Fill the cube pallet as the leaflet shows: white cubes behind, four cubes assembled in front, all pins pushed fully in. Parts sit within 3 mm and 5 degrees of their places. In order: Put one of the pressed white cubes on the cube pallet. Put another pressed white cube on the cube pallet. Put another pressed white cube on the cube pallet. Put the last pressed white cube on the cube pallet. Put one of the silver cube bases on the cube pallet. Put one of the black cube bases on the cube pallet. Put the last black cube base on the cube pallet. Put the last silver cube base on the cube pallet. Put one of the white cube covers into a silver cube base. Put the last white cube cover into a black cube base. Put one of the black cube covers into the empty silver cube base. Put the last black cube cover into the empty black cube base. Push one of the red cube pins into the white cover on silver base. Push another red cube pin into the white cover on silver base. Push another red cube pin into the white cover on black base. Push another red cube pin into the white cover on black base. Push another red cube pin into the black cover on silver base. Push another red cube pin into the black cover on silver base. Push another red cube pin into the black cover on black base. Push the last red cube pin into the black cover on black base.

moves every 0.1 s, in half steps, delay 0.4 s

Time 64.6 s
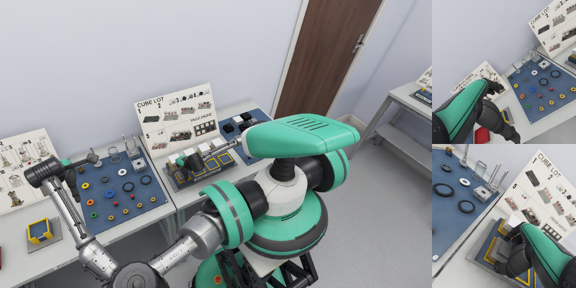C546 R475737428500600500450500587031t514516624i514578625m507545563r490543556l478542551e562687448 L397670362501600499551499414096t515512623i521394624m504394625r487393622l472396602e464649285

Rt501497500i501503500m500500507r500498507l501498506
Rm500500506l501500504
Rm500500505r500500503l500500503
Rm500499504r500500502l500500502
R502484501r500500502
R502456501
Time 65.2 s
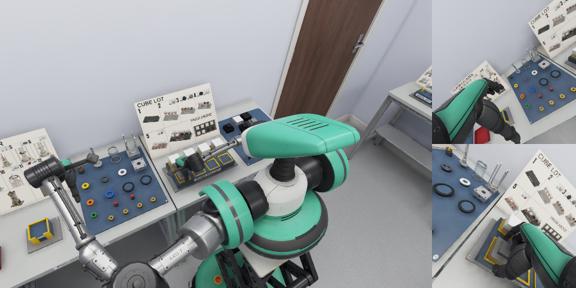C546 R475737428500600500450500587039t515510624i515584625m507544569r490541561l478540555e562687448 L397670362501600499551499414096t515512623i521394624m504394625r487393622l472396602e464649285

R506432511l500500501
R515420526501500498500r500499501e513460521
R529434549e534464534
R545464573l501499501e558480544
R554490590
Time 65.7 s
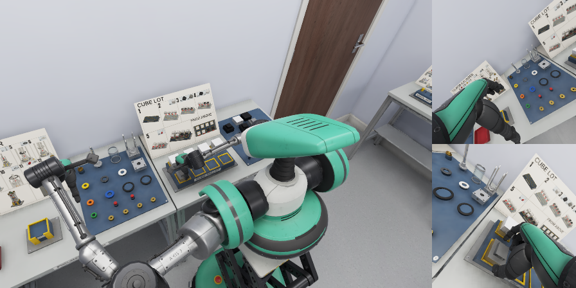C546 R475732428499600500450500586039t515509624i515584625m507543574r490541565l478540558e562685449 L397670362501600499551499414096t515512623i521394624m504394625r487393622l472396602e464649285

R557500593498498499500
R557502593
R557502593
R555502592e579494524
R555502592e577490519
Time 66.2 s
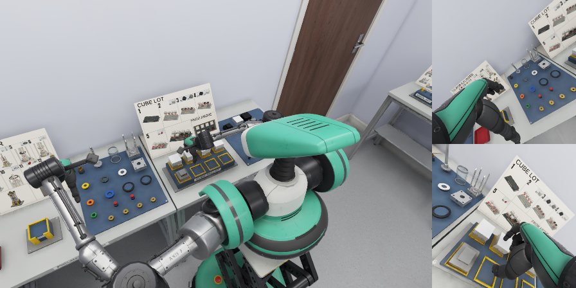C546 R485720445500600500450500586039t515509624i515584625m507543574r490540566l479539560e573679458 L397670362501600499551499414096t515512623i521394624m504394625r487393622l472396602e464649285

R555500592501498498500
R555502592
R555502592
R557502593
R557502593e558492500
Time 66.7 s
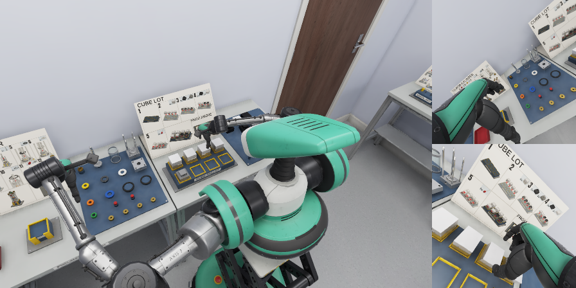C546 R500721470500600500449500586039t515509624i515584625m507543574r490540566l479539560e594679465 L397670362501600499551499414096t515512623i521394624m504394625r487393622l472396602e464649285

R555502592500498500500
R555502592
R555500592
R555504592
R552510589
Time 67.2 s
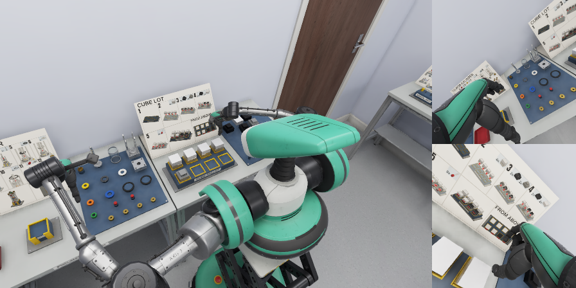C546 R515722494501600500448500585039t515509624i515584625m507543574r490540566l479539560e611678466 L397670362501600499551499414096t515512623i521394624m504394625r487393622l472396602e464649285

R543522572
R531538550502498501500e512506496
R516548528e505510498
R505550513e501514498
R501540503
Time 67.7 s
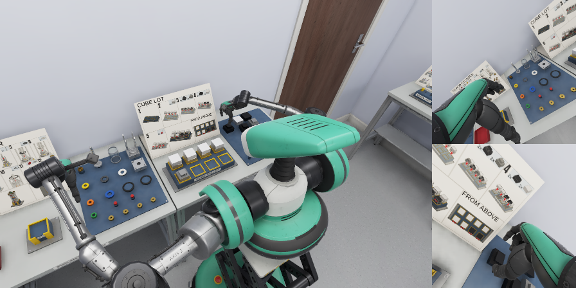C546 R529724518501600500447500585039t515509624i515584625m507543574r490540566l479539560e620678465 L397670362501600499551499414096t515512623i521394624m504394625r487393622l472396602e464649285

R500520500
hold
hold
hold
hold
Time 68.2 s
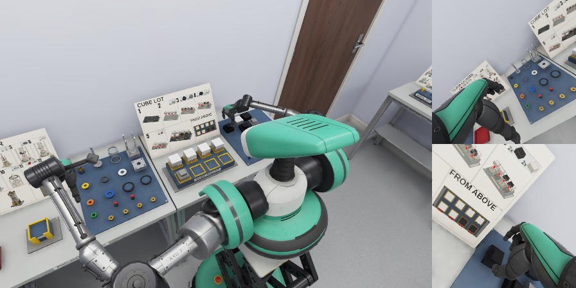C546 R533735523501600501446500584039t515509624i515584625m507543574r490540566l479539560e622681465 L397670362501600499551499414096t515512623i521394624m504394625r487393622l472396602e464650285

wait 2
R507518503497502501500
R513536505497504501500
R511544505
R506538502
R502534501
R502530501
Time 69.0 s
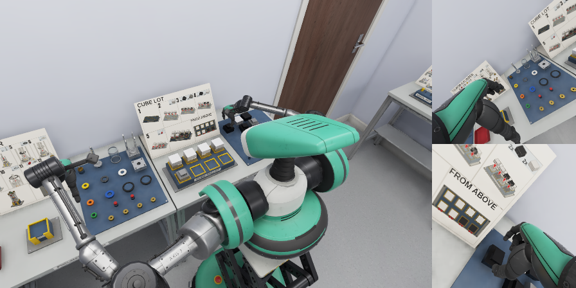C546 R533736524500600500447500585039t515509624i515584625m507543574r490540566l479539560e622681465 L397670362501600499551499414096t515512623i521394624m504394625r487393622l472396602e464649285

R501520498
hold
hold
hold
Rt500505500i500494500
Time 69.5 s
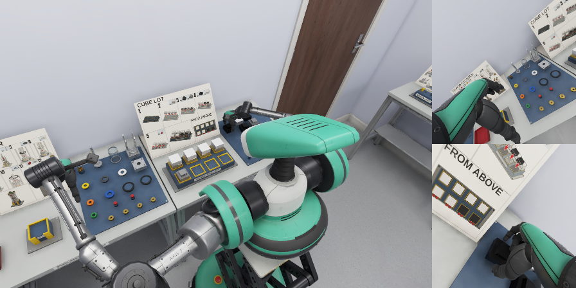C546 R535746524500600500448500585039t515509624i515584625m507543574r490540566l479539560e621685464 L397670362501600499551499414096t515512623i521394624m504394625r487393622l472396602e464649285

Rt500511500i500489500
Rt500503500i500497500
Rt500510499i500491499m500500498r500501498l500500498
Rt501516497i502484497m500500497r500500497
Rt501521496i502480496m500500497l501500497
Rm500500497r500500497
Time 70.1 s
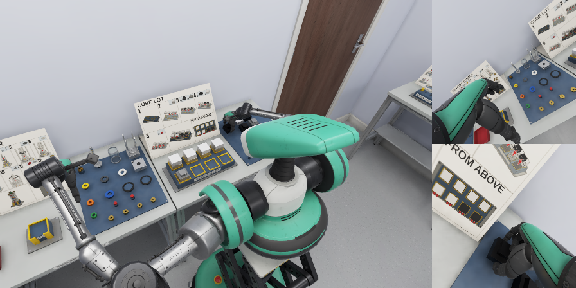C546 R535747524500600500448500585030t515515625i515578625m507543574r490540566l479539560e622686464 L397670362501600499551499414096t515512623i521394624m504394625r487393622l472396602e464649285

R500498500t502522496i502478496m500500497r500500497l501501497
R500482500m500500497r500500497
R500454500i502478495m500500497r500500497l500500498
R500424500m500500497r500500497l500500498
R500400500e506458507
R496396488m500500497r500501498l500501498
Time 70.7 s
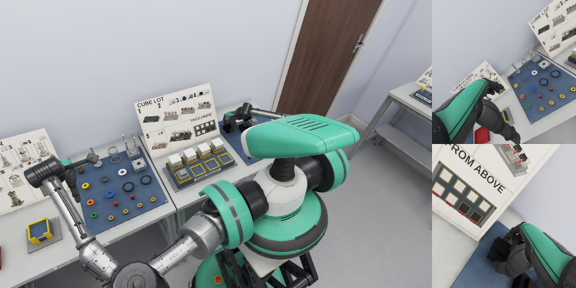C546 R535747524500600500448500585028t515517624i516577625m507543570r490540562l479539556e622686464 L397670362501600499551499414096t515512623i521394624m504394625r487393622l472396602e464649285

R487402469
R473430441
R460460418t501522495m500501499r499501499l500501499
R454488403
R451500399500502500500e474500504
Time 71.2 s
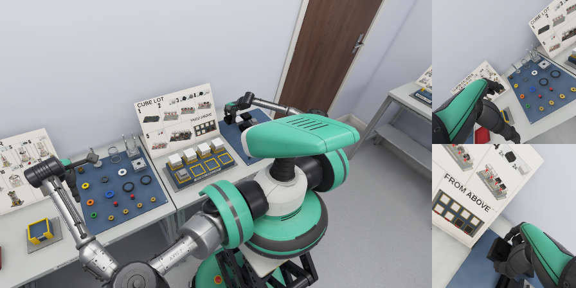C546 R535730524500600500448500585028t515517624i515576625m507543566r490540558l479540553e623678465 L397670362501600499551499414096t515512623i521394624m504394625r487393622l472396602e464649285

R451504399m500501499r500501499e467500506
R453504400e461502505
R453504400e455506505
R453502400e446506504
R453504400501500498500e440506503
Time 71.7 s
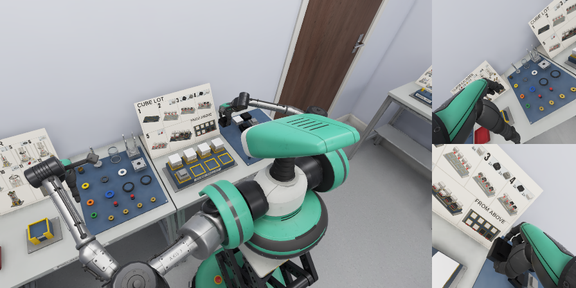C546 R524718503500600500448500586028t515517624i515576625m507544563r490541557l478541551e621676466 L397670362501600499551499414096t515512623i521394624m504394625r487393622l472396602e464649285

R453504400e433506500
R453504400e428506496
R451502399e424506490
R452502402e421506487
R452504402e419508481
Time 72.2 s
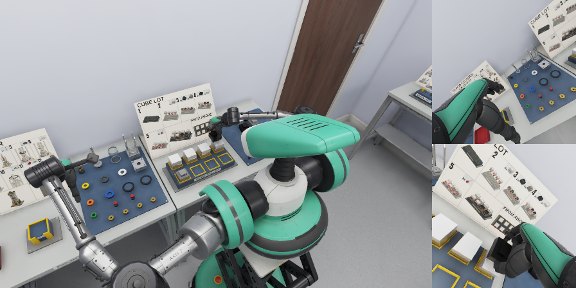C546 R511719476500600500449500586028t515517624i515576625m507545562r490542556l478541551e608677467 L397670362501600499551499414096t515512623i521394624m504394625r487393622l472396602e464649285

R458512413500500500500e427510478
R466520432
R478532454
R488538471
R495540487
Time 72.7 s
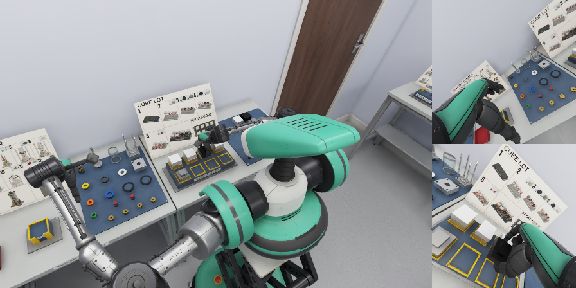C546 R499721453500600500449500586028t515517624i515576625m507545562r490542556l478541551e588679464 L397670362501600499551499414096t515512623i521394624m504394625r487393622l472396602e464649285

R498540495
R501532498
R500516500
hold
hold
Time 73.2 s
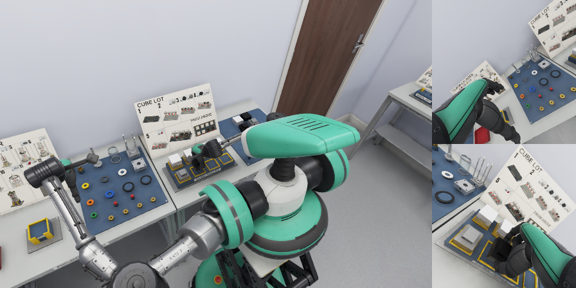C546 R492728439501600500449500586028t515517624i515576625m507545562r490542556l478541551e578684459 L397670362501600499551499414096t515512623i521394624m504394625r487393622l472396602e464649285

R501500498
hold
hold
hold
hold
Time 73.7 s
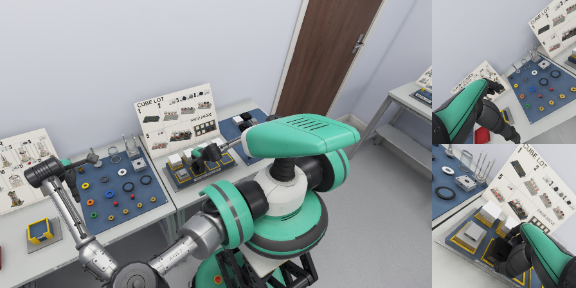C546 R492734438501600500449500586028t515517624i515576625m507545562r490542556l478541551e579686459 L397670362501600499551499414096t515512623i521394624m504394625r487393622l472396602e464649285

hold
R500500500500502500500
R498502499500504500500
R498506499
R498510499
R500512500
R500512500
R502508501
hold
